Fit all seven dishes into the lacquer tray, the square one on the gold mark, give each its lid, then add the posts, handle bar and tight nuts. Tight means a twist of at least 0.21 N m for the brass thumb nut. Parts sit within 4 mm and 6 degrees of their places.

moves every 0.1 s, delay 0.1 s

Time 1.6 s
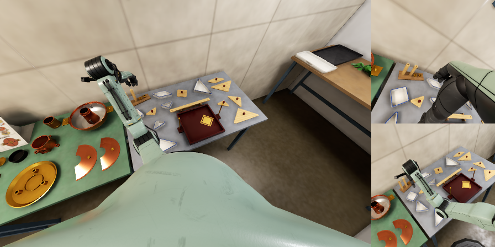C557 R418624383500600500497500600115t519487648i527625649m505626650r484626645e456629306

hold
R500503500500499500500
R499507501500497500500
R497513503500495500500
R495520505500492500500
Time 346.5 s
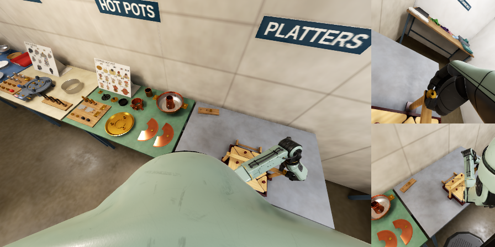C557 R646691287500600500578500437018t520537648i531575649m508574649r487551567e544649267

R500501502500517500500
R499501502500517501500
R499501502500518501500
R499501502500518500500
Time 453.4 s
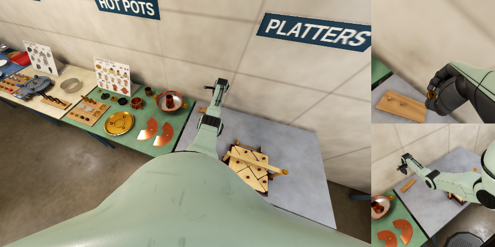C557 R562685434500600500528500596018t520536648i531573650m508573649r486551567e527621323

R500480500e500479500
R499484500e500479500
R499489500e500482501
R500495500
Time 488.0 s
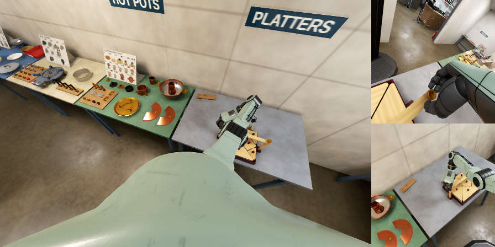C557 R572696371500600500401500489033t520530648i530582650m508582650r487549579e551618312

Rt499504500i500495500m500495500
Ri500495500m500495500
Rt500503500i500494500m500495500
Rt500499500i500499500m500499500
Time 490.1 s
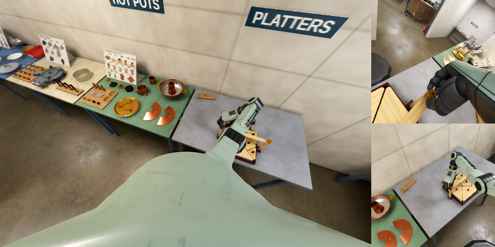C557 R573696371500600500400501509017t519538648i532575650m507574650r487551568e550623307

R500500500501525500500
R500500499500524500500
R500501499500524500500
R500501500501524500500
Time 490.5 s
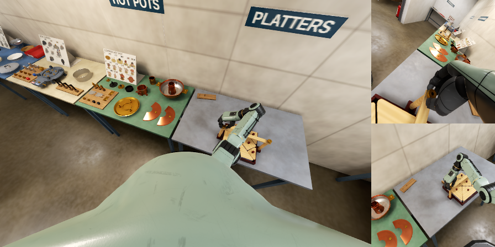C557 R573696371500600500410500544017t519538648i532574650m507574649r487551568e546635297

R500501500501524500500
R500500500500524500500i497486495
R500500500500523500500
R500500500500523499500
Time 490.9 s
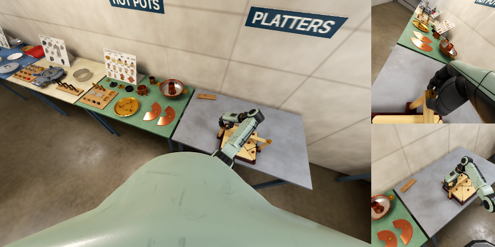C557 R574696370500600500429500571017t519538648i532574650m507574649r487551568e539644288

R500500500500524499500
R500500500500524500500
R500500500500524500500
R500500500500524499500
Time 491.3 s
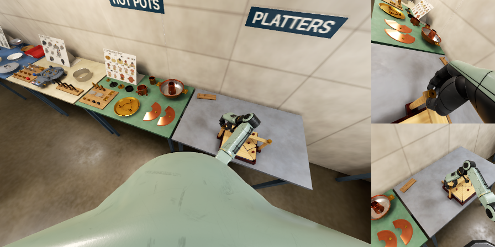C557 R574696370500600500463500593017t519538648i531574650m507573649r487551568e532650281

R499500500500524499500t505523492
R499500500500524500500
R499499500500524500500
R499500500500524499500
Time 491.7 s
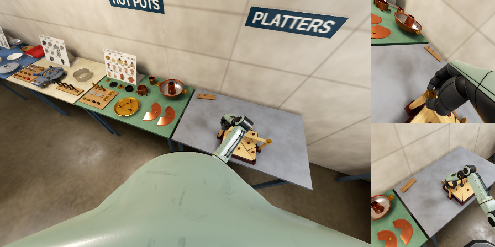C557 R574696369500600500500500600017t519538648i531574650m507573649r487551568e524654274

R498500500500524499500
R498500500500524500500
R498500500500523500500
R498500500500524499500
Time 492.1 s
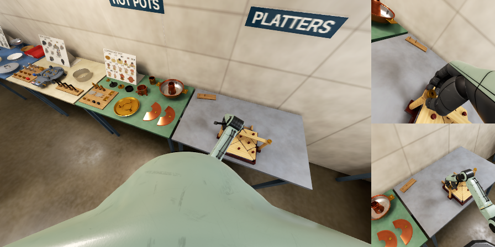C557 R573696368500600500536500593017t519538648i531574650m507573649r487551568e518657271

R499500500500524500500
R499500500500524500500
R498500500499524500500
R498499500499524500500
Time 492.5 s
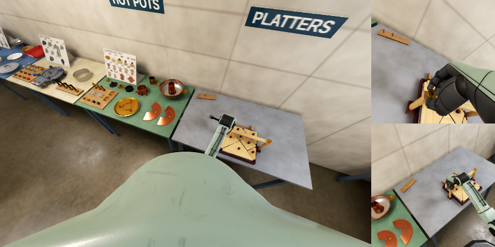C557 R573696368500600500567500574017t519538648i531574650m507573649r487551568e514658270

R499500501499524500500
R499500501499524500500
R499500501499524500500
R499500501499524500500
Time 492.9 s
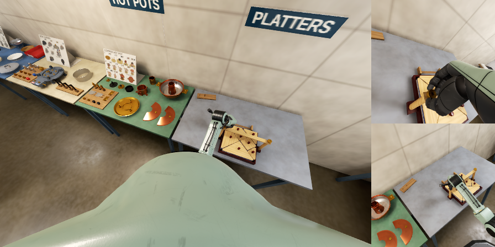C557 R572696368500600500589500545017t519538648i531574650m507573649r487551568e513657274

R499500501499524500500
R500500501499524500500
R500499501499524500500
R500500501499524500500
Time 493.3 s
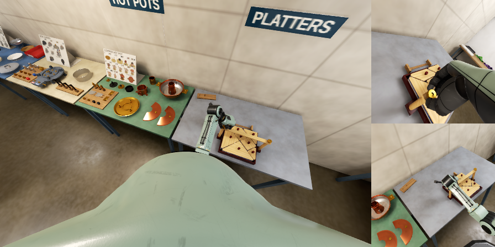C557 R572696368500600500599500514017t519538648i531574650m507573649r487551568e513654281

R499500501499524501500
R500500501499524501500
R500500502499524500500
R500499501499524500500
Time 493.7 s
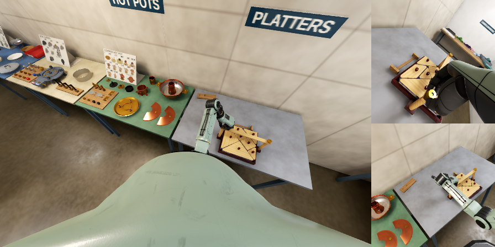C557 R571696368500600500596500474017t519538648i531574650m507573649r487551568e514650291

R500499501500523501500
R500499501500519501500
R500499501499514501500
R500499501499508501500
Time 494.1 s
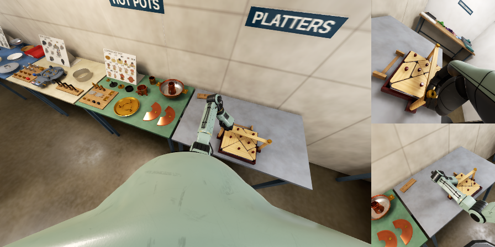C557 R571696368501600501585500447017t519538648i531574650m507573649r487551568e517644300

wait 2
Rt505520494m501491497
Rt505516496i497489497m501494498
Rt504512497i498491497m501495498
Rt504510498i498493498m500496499
Rt504509498i499494498m500497499
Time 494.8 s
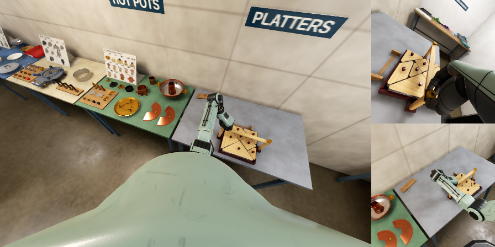C557 R571696368500600500581500441019t519537648i531575650m508574650r487551568e518642303

Rt503507498i499495498
Rt502505499i499496499m500498499
Rt501502500i499498500m500499500
Rt500499500i499500500m501500500
Ri500501500m500501500
Rt500499500
Rt500499500i500501500m500501500
Rt500497500i500503500m500503500
Rt500494500i500506499m500508499r500499503
Rt500496500m500508499r500498507
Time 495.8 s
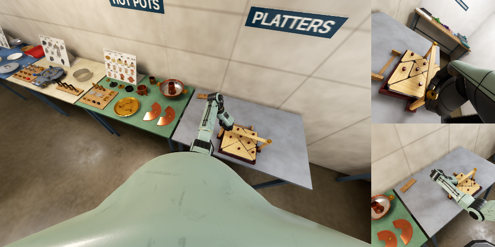C557 R571696368500600500581500441026t519533649i531578650m508578651r487551568e518642303

Ri500504500m500505500r500497508
Rm500501500r500498507
Rm500499500r500499505
hold
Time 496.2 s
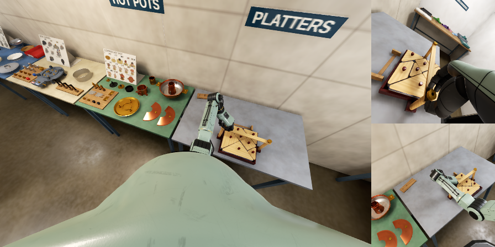C557 R571696368500600500581500441035t519530649i531583650m508584650r487548577e518642303

Rm500499500
Rr500500501
R500500500500499500500
R501500500500496500500
R501500499500492500500
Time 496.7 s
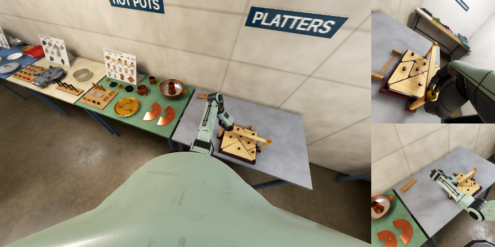C557 R571696368500600500581500442034t519530649i531583650m508583650r487548579e518642303

R501501499500486500500
R500501500500481500500
R500501499500474500500
R500500499501468500500
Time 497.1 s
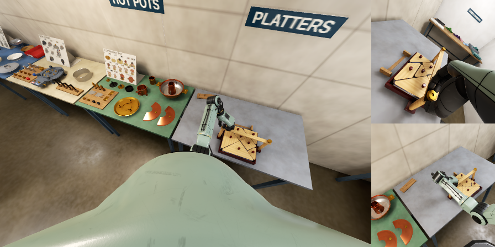C557 R571696368500600499593500464034t519530649i531583650m508583650r487548580e516646297

R500500499501466500500
R500500499500466499500
R500500500500466500500
R500500501501466500500
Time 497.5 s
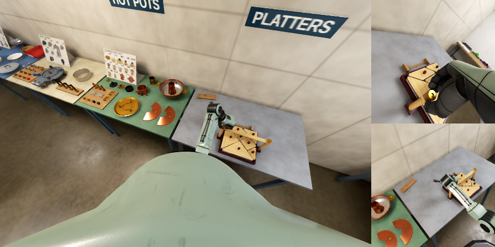C557 R572696368500600499599500515034t519530649i531583650m508583650r487548580e513653284

R501500500501466500500
R500500500501466500500
R500500500501467500500
R500500500501468501500
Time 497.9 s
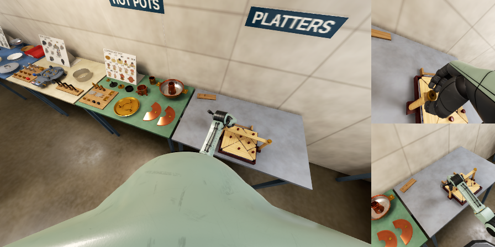C557 R573696368501600499578500562034t519530649i531583650m508583650r487548580e513657274

R501500501501468501500
R501500501501469501500
R500500500500469501500
R500500500500468501500
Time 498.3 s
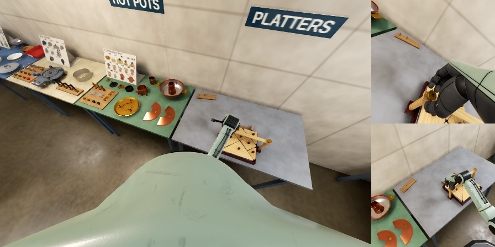C557 R573696369501600499541500591034t519530649i531583650m508583650r487548580e516657271

R500500500501467501500
R500500500500466501500
R501500500500465501500
R501499501500466501500
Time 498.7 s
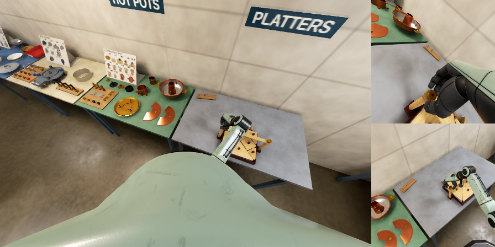C557 R573696370501600500491500600034t519530649i531583650m508583650r487548580e523655274

R500499500500466501500
R500499500499465501500
R500500500499466501500
R500500500499466501500
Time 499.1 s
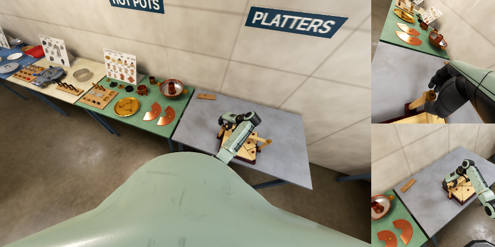C557 R573696371501600500442500581034t519530649i531583650m508583650r487548580e534648283

R500499500499466501500
R500499500499466501500
R500499500500466500500
R500500500500465500500
